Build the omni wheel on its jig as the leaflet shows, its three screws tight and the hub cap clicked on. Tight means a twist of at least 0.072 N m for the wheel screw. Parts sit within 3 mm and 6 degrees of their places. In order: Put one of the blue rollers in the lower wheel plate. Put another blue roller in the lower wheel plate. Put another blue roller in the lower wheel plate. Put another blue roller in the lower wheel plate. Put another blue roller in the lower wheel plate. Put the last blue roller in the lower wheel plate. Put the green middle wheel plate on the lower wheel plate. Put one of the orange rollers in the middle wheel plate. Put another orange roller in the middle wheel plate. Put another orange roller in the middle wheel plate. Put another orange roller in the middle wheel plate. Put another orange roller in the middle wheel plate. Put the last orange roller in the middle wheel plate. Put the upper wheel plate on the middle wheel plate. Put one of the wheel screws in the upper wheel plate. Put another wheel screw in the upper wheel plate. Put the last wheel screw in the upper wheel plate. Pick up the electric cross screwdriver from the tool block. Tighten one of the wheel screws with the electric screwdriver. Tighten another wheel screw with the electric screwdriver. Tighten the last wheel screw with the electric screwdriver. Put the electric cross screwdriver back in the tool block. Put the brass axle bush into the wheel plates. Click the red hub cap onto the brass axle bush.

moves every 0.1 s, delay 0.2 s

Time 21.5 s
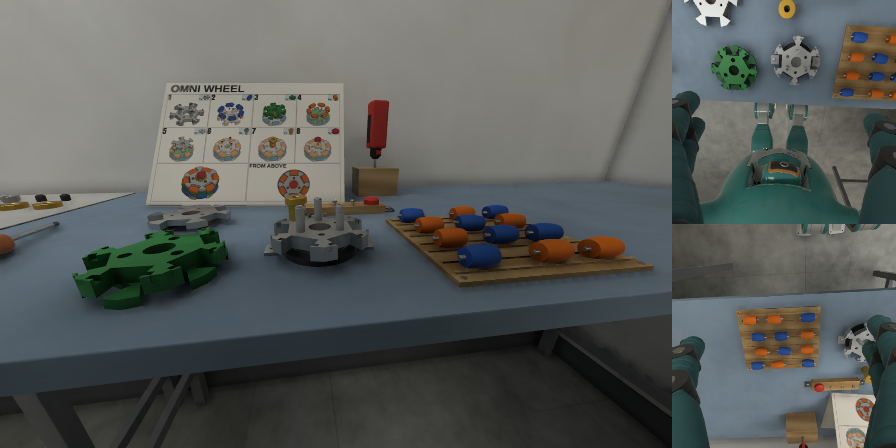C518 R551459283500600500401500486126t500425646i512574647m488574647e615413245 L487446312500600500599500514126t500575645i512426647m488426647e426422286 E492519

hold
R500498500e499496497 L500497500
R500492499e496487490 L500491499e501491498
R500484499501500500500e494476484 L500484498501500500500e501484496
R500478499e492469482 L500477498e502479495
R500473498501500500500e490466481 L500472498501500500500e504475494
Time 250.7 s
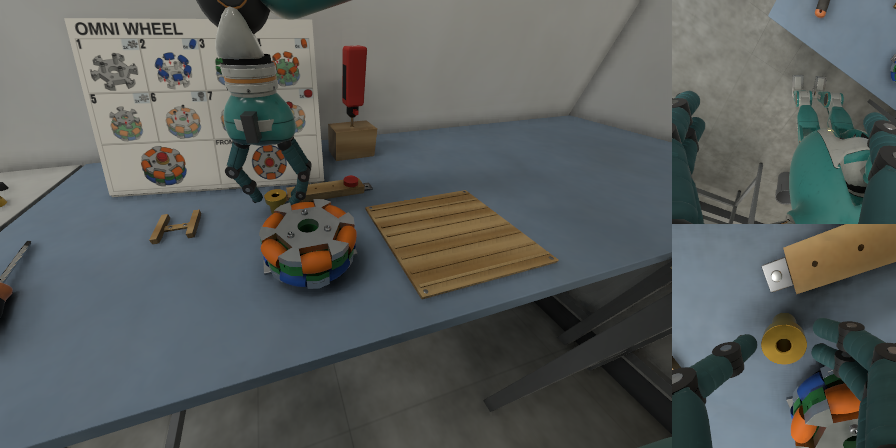C540 R475550327500600500600500500045t500469645i512531647m488531647e547472336 L412449231500600500570500571126t500575645i512426647m488426647e404418162 E454541

Rt500505500i500496500m500495500
Ri500495500
Rt500505500i500495500m500495500
Rt500505500i500495500m500494500
Rt500505500i500495500m500495500
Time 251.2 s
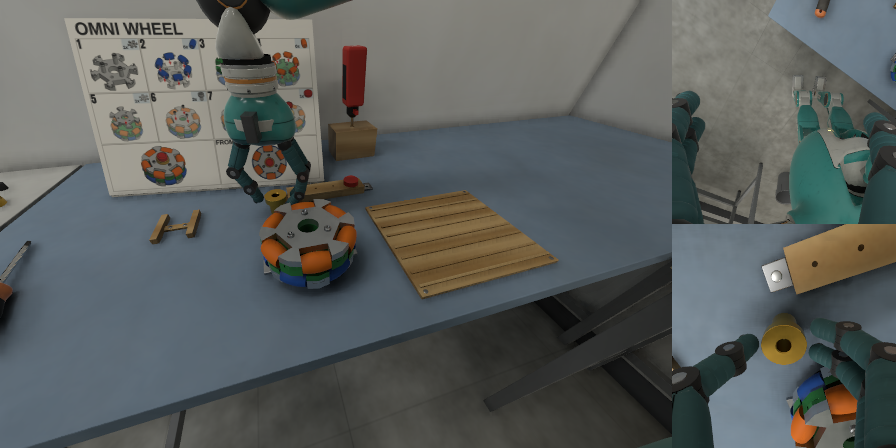C540 R475550327500600500600500500039t500472646i512528647m488527647e547472336 L412449231500600500570500571126t500575645i512426647m488426647e404418162 E454541

Rt500505500i500495500m500494500
Rt500499500i500495500m500494500
Rt500499500i500495500m500499500
Rt500508498i500496499m500495498
Rt500516495i500494498m500492497
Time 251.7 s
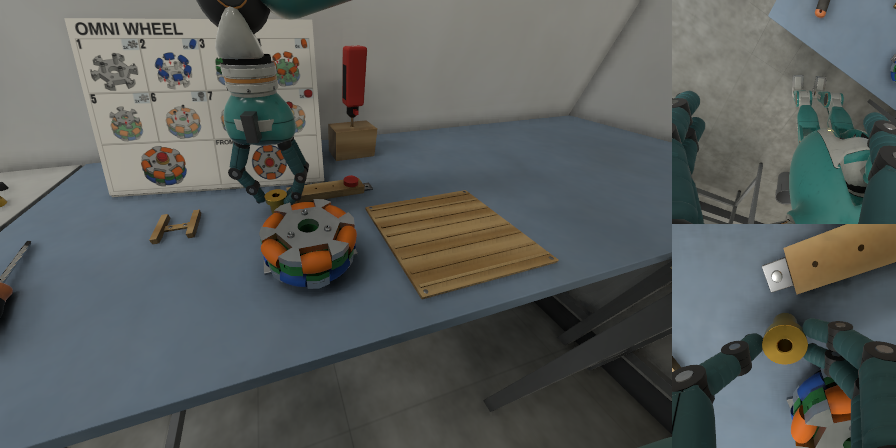C540 R475550328500600500600500500031t500474646i512522647m488522647e547472336 L412449231500600500570500571126t500575645i512426647m488426647e404418162 E454541

Rt500520493i500490496m500488496
Ri500489496m500487496
Ri500488496m500486495
hold
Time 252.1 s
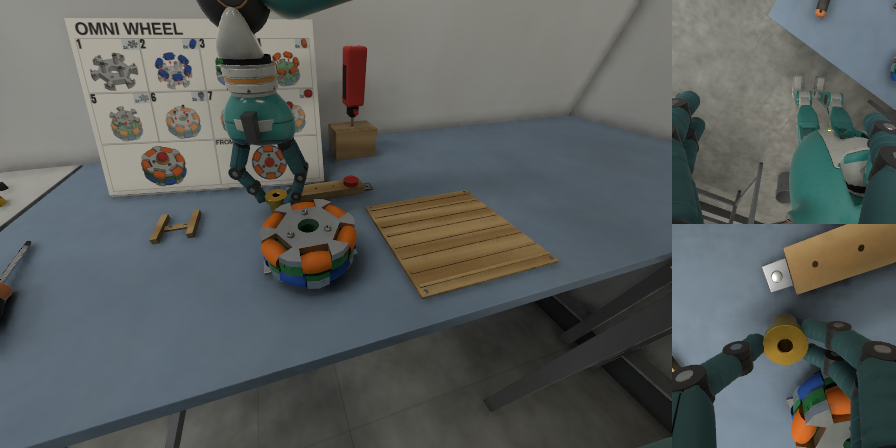C540 R475550327500600500600500500027t500477645i512522647m488522647e547472336 L412449231500600500570500571126t500575645i512426647m488426647e404418162 E454541

hold
R500497500
R500493500
R499486500
R499480500
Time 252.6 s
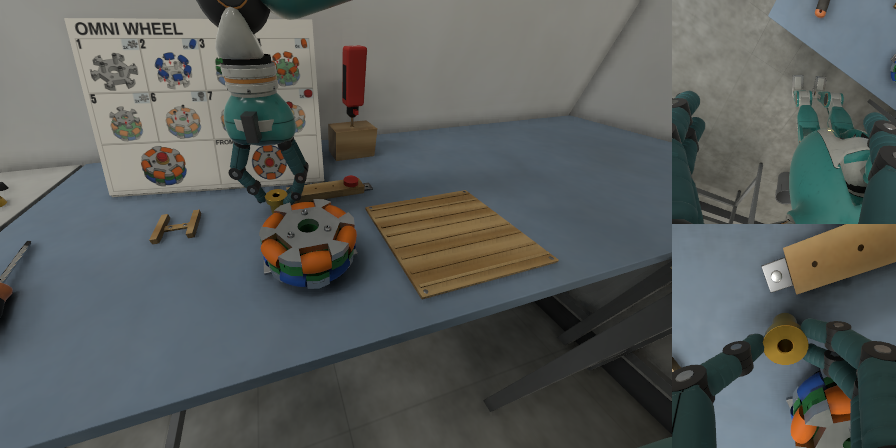C540 R475550327500600500600500500027t500477645i512521646m488522647e547472336 L412449231500600500570500571126t500575645i512426647m488426647e404418162 E454541

R500470500
R502462498
R508462488500503499500
R514467477499507500500
